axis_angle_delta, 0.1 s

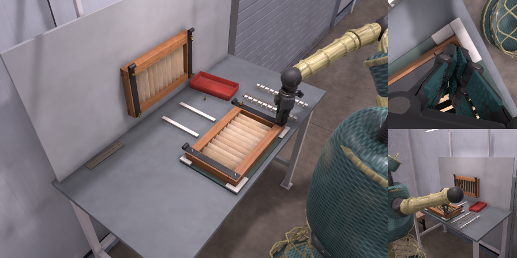R 506 -183 78, 0 0 -100, -79 62 0, 3. Base. Camera -108 895 1127, 55 -48 -69, -66 -75 0

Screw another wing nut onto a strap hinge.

position: -0.1 0.0 0.2; rotation: 0.06 0.02 -1.00 0.5; gripper: 2.1
base: 0.0 0.0 0.0
